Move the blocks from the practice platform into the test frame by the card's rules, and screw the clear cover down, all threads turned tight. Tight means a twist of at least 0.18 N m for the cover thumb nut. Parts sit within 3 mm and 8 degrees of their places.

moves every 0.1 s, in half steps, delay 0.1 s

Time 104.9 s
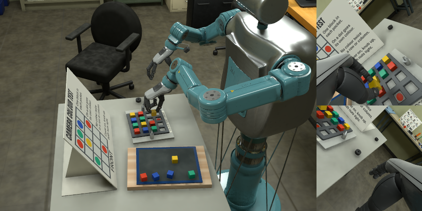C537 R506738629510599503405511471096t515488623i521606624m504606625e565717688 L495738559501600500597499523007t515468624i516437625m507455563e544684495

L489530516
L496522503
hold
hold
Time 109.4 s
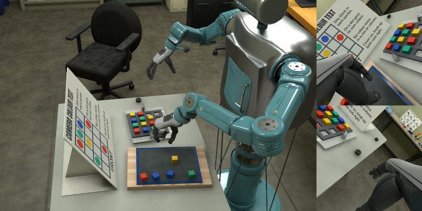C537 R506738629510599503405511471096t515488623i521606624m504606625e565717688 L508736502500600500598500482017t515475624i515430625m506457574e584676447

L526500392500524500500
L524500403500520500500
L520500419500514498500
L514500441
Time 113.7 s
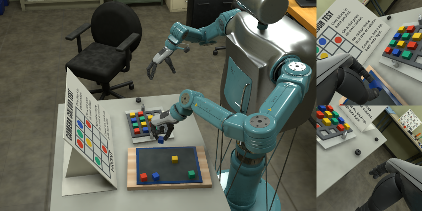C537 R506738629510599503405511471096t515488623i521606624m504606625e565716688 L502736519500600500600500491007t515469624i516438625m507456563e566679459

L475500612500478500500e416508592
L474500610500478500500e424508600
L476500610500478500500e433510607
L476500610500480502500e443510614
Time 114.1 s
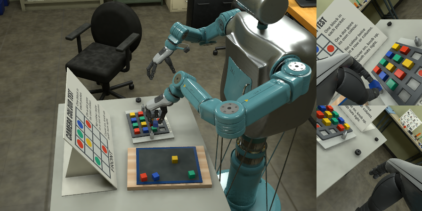C537 R506738629510599503405511471096t515488623i521606624m504606625e565717688 L497736542501600500600499508007t515469624i516438625m507455563e550681480

L476502608500482502500e455508613
L477506599500484502500e468512609
L483516578500490500500e485532588
L489528555500496500500e496540562
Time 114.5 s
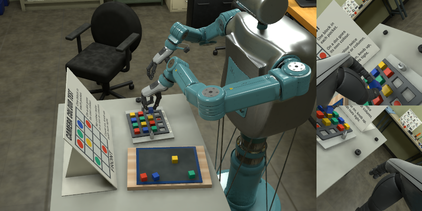C537 R506738629510599503405511471096t515488623i521606624m504606625e565716688 L492737564500600500598500521007t515469624i516438625m507455563e543684502

L495530527
L498524511500500502500
L498514500
hold
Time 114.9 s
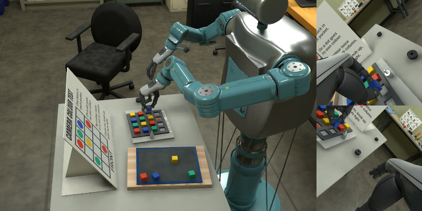C537 R506738629510599503405511471096t515488623i521606624m504606625e565717688 L491742569500600500598500522007t515469624i516438625m507455563e543689507

hold
hold
L500508500500498500500
L500516500
L500520500500498500500
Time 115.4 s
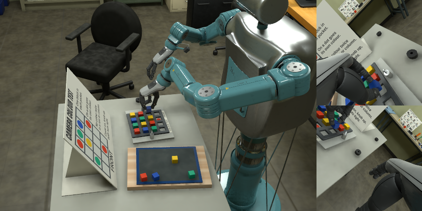C537 R506738629510599503405511471096t515488623i521606624m504606625e565717688 L491743569500600500597500523007t515469624i516438625m507455563e544690507

L500520500e505520503
L500518500e507524503
L500514500e507522503
L500508500
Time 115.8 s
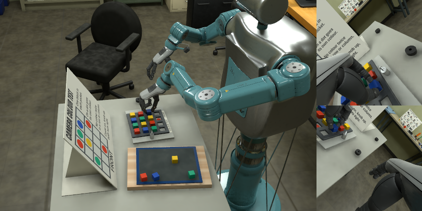C537 R506738629510599503405511471096t515488623i521606624m504606625e565717688 L491747569500600500597500523007t515469624i516438625m507455563e545694508

hold
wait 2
Lt501494498i501506498
Lt499500500i500501500
Lt500501500i500499500
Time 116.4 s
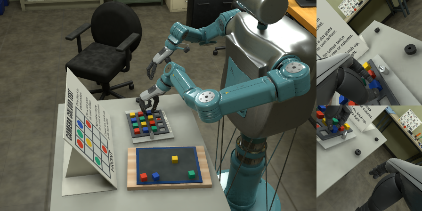C537 R506738629510599503405511471096t515488623i521606624m504606625e565717688 L491748569500600500597500523008t515470624i516437625m507455563e545694508

Lt500501500i500498500
Lt500502500i500498500
Lt500503500i500497500
hold
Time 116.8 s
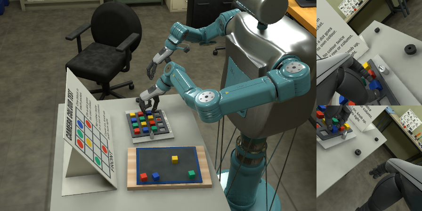C537 R506738629510599503405511471096t515488623i521606624m504606625e565717688 L491748569500600500597500523012t515472624i516435625m507455563e545694508

L500500500t500501500i500497500
Li500497500
hold
hold
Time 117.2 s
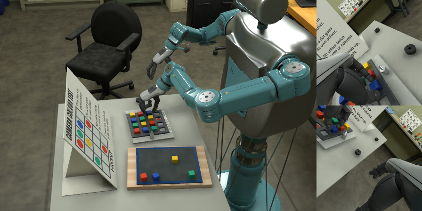C537 R506738629510599503405511471096t515488623i521606624m504606625e565717688 L491748569500600500597500523013t515473624i516434625m507455563e545694508

L500500500i500497501
hold
L502500500i500497501
L502498500
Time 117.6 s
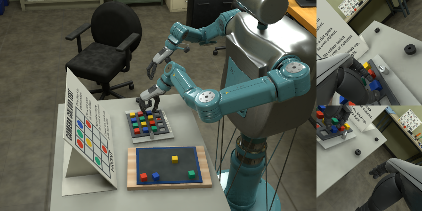C537 R506738629510599503405511471096t515488623i521606624m504606625e565717688 L491748569500600500597500523014t515473624i516433625m507455563e545694508

L500496500
L500490500
L500480500i500501500
L501466496m500501503
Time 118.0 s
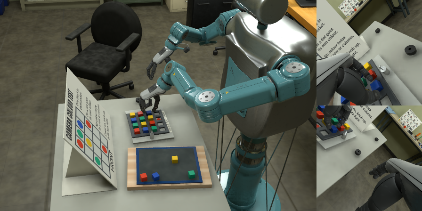C537 R506738629510599503405511471096t515488623i521606624m504606625e565717688 L491746569500600500597500523015t515473624i516432626m507455563e545693507

L504448489t500501500i499500499m500501507
L514448463500502500500i499499500m500502507
L526464430500504500500m500500506
L537486406500506500500t501501500m500499505e525492398
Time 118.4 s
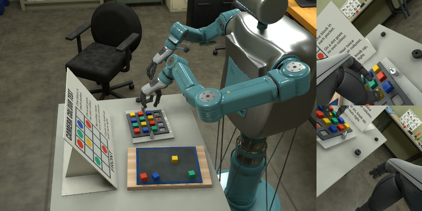C537 R506738629510599503405511471096t515488623i521606624m504606625e565717688 L494736562500600500598500522015t514474624i515431626m507457570e545690498

L539496398500506498500e536492392
L539500398500508498500e545494395
L539500400500508498500e555496397
L539500398500508498500e564494402
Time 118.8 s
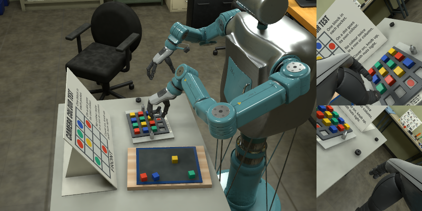C537 R506738629510599503405511471096t515488623i521606624m504606625e565717688 L503736540500600500599500516016t515475624i515431626m507456574e555689475

L539500398500508500500e573490406
L539502400500508500500e580488411
L539500400500508498500e586484420
L538500402500506498500e589482430
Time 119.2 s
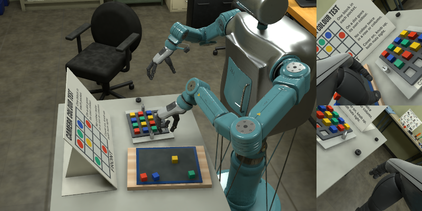C537 R506738629510599503405511471096t515488623i521606624m504606625e565717688 L511736519500600500599500510016t515475624i515431626m507456574e571686456

L537500406500506500500
L532502417500506500500
L527500432
L520500450
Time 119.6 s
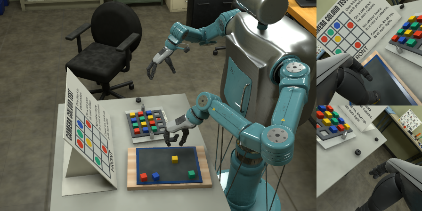C537 R506738628510599503405511471096t515488623i521606624m504606625e565717688 L518735501499600500600501506016t515475624i515431626m507456574e590683446

L513500467500500498500
L505500483
L501500494
L500500498
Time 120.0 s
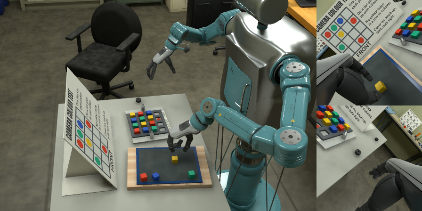C537 R506738629510599503405511471096t515488623i521606624m504606625e565717688 L520735496500600500600500506016t515475624i515431626m507456574e594682444

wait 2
L490512500t500501501
L482526499500498500500
L484534499
L491534497
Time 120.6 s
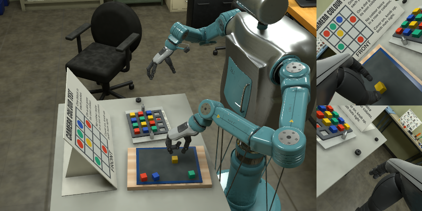C537 R506738629510599503405511471096t515488623i521606624m504606625e565717688 L517739496500600500600500507017t515476625i515431626m507456574e592684445

L498530498
L500524500
L500514502
hold
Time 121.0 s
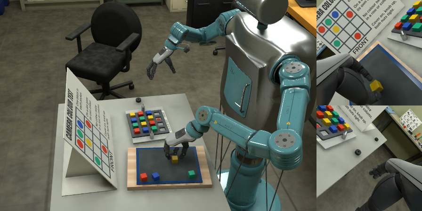C537 R506738629510599503405511471096t515488623i521606624m504606625e565717688 L517745496500600500600500507017t515476625i515431626m507456574e592687445

L500500500
hold
Lt500496500i500504500
Lt500493500i500506500
Li500506500
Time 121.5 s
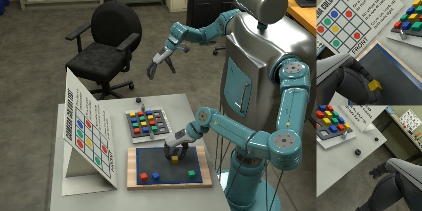C537 R506738629510599503405511471096t515488623i521606624m504606625e565717688 L517745496500600500600500507012t515472625i515434626m507456574e592687445

Lt500494500i501506500
Lt500498499i500502499
Lt500494498i501507498
Lt501488496i502512496m500500497
Lt501485495i502515495
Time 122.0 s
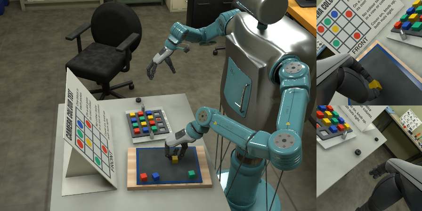C537 R506738629510599503405511471096t515488623i521606624m504606625e565717688 L517745496500600500600500507008t515469624i515437625m507456574e592687445

L500498500m500500497
L500490500m500500497
L498478502t501486496m500500497e496484499
L496464515500498500500m500500497
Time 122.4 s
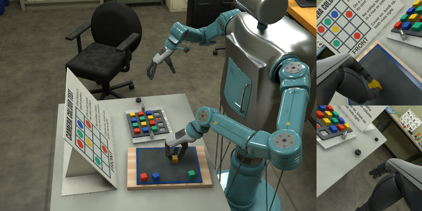C537 R506738629510599503405511471096t515488623i521606624m504606625e565717688 L517744496500600500600500507006t515468624i515438625m507456569e592685445

L493454532
L486466561500494500500m500500497
L479482587500492500500
L477494601500490500500m500500497e404516557
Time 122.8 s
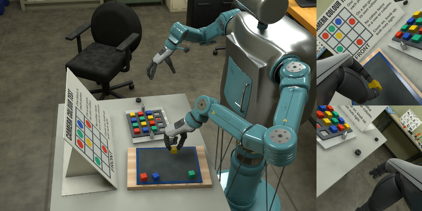C537 R506738628510599503405511471096t515488623i521606624m504606625e565716688 L515736505500600500599500510007t515468624i515438625m507456566e581685450

L477498603498490500500e404514567
L477500603498490500500m500499498e410516577
L477500601500492500500e419516583
L480504595500492500500e431514583
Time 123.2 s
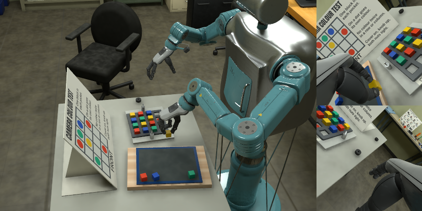C537 R506738629510599503405511471096t515488623i521606624m504606625e565717688 L510736527500600500598500518007t515468624i515438625m507455563e562689466

L481508587500492500500e445514579
L485518568e462516563
L491528544500498502500
L496530521
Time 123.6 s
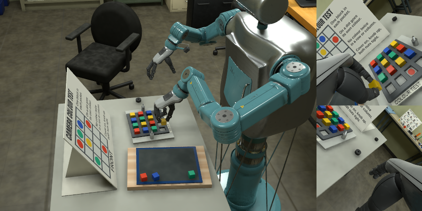C537 R506738629510599503405511471096t515488623i521606624m504606625e565717688 L506738544501600500598500522007t515468624i515438625m507455563e553692480

L499522506
L500512500
hold
hold
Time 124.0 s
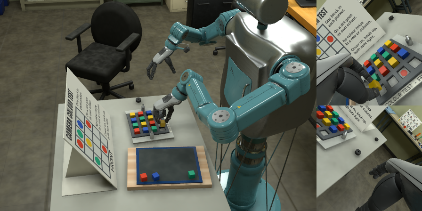C537 R506738629510599503405511471096t515488623i521606624m504606625e565717688 L506742545500600500597500522007t515468624i515438625m507455563e553694481

hold
L500508500
L500516500
L500520500
L500520500500498500500
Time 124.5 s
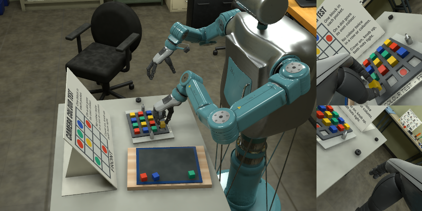C537 R506738629510599503405511471096t515488623i521606624m504606625e565717688 L506745545500600500598500522007t515468624i515438625m507455563e554695481

L500520500
L500516500
hold
hold
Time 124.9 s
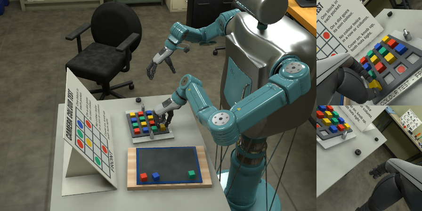C537 R506738629510599503405511471096t515488623i521606624m504606625e565717688 L506748545500600500597500523007t515468624i515438625m507455563e554697481

hold
Lt501493498i501507498
Lt500499500i500501500
Lt500501500i500499500
Lt500502500i500499500
Lt500502500i500498500
Lt500502500i500497500
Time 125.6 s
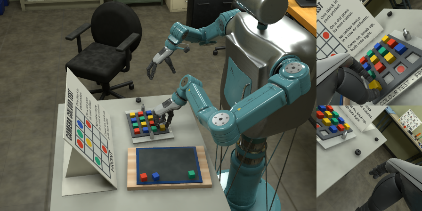C537 R506738629510599503405511471096t515488623i521606624m504606625e565717688 L506748545500600500597500523011t515471624i515436626m507455563e554697481

Lt500502500
Li500497500
Li500497500
hold
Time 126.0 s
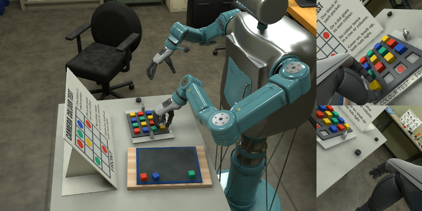C537 R506738629510599503405511471096t515488623i521606624m504606625e565717688 L506748545500600500597500523013t515473624i515435625m507455563e554697481

hold
Li499497500
L500500500
Li499496501
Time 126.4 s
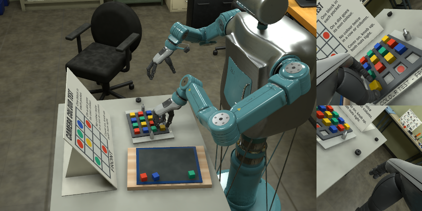C537 R506738629510599503405511471096t515488623i521606624m504606625e565717688 L506748545500600500597500523014t515473624i515434625m507455563e554697481

L500498500
L500496500i500497501
L500490500
L500480500
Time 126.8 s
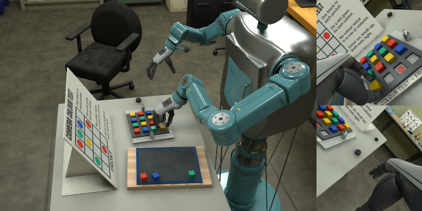C537 R506738629510599503405511471096t515488623i521606624m504606625e565717688 L506747545500600500597500523015t515473624i515431626m507455563e554697481

L499464494i500501500m500501503
L499446484i500502500m500501506e497466484
L497448458500496500500m499502507e508464466
L495466422500490500500m499501506e527474445
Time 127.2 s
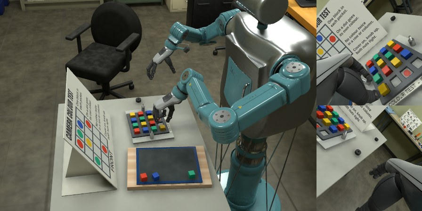C537 R506738629510599503405511471096t515488623i521606624m504606625e565716688 L505737541499600500597501524014t515473624i515432626m507456569e554691477

L494486397500488498500m499500505e543484430
L493496390500486498500m500500502e551486430
L493500390500486500500m500500502e556488435
L493500390500486500500e557488441
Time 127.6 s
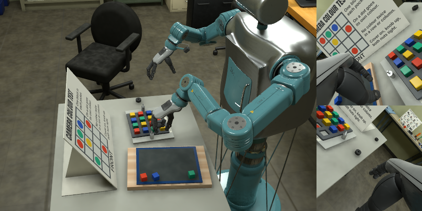C537 R506738629510599503405511471096t515488623i521606624m504606625e565717688 L504735519500600500594500533013t515473624i515432626m506457573e564688463

L493500390500486500500e556488448
L493500388500484500500m500499501e555488454
L493500392500486500500e552488461
L494500397500486500500e547488467
